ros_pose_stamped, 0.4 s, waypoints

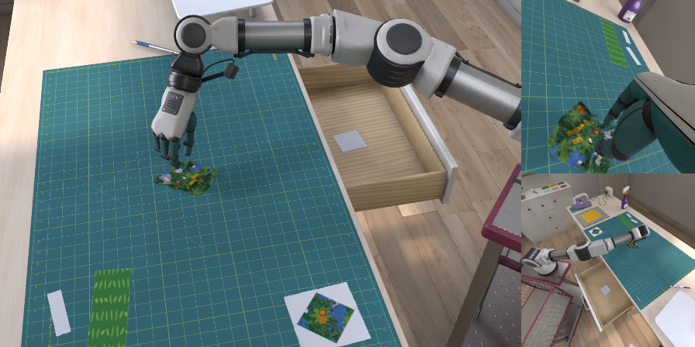R 627 -804 973, 0 0 -100, 99 14 0, 13, tips 15 27 125, 15 66 125, 7 44 75, -10 41 66. Camera 1279 -161 1832, -58 -40 -71, -56 83 -2
pose: {position: {x: 0.6273, y: -0.8035, z: 0.9730}, orientation: {x: 0.655, y: 0.756, z: 0.000, w: 0.000}}
gripper: {position: 0.0126}
thumb: {thumb_x: 0.0147, thumb_y: 0.0271, thumb_z: 0.1248}
index: {index_x: 0.0154, index_y: 0.0657, index_z: 0.1255}
middle: {middle_x: 0.0065, middle_y: 0.0437, middle_z: 0.0747}
ring: {ring_x: -0.0100, ring_y: 0.0406, ring_z: 0.0663}

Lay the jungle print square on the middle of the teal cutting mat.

pose: {position: {x: 0.6277, y: -0.8036, z: 0.9301}, orientation: {x: 0.655, y: 0.756, z: 0.000, w: 0.000}}
gripper: {position: 0.0123}
thumb: {thumb_x: 0.0148, thumb_y: 0.0272, thumb_z: 0.1247}
index: {index_x: 0.0151, index_y: 0.0652, index_z: 0.1255}
middle: {middle_x: 0.0065, middle_y: 0.0434, middle_z: 0.0740}
ring: {ring_x: -0.0100, ring_y: 0.0407, ring_z: 0.0663}
